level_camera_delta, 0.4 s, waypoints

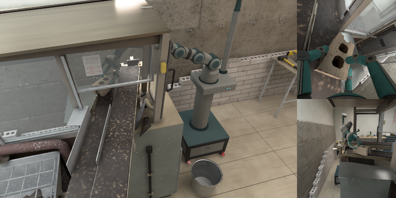R -332 788 1232, -48 53 -69, -87 -22 44, 60, tips 0 -70 179, 6 3 165, -32 29 177. Camera 1965, -1 62 78, 100 2 0

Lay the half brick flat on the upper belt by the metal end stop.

R502501517503506498485t501530495i500500500m508465489
